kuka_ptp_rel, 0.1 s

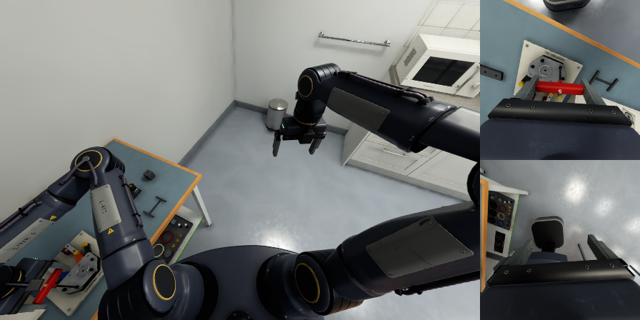R joints -4 7 13 97 -21 83 20, 394 -206 370, 0 0 -100, 0 -100 0, 110. L joints 22 67 -108 113 78 84 118, 115 556 141, 1 0 -100, -98 20 -1, 83. Torso joints 586. Base. Camera 48 -5 774, 62 -5 -78, -8 -100 0

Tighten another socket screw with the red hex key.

L: GRIP(73.4)
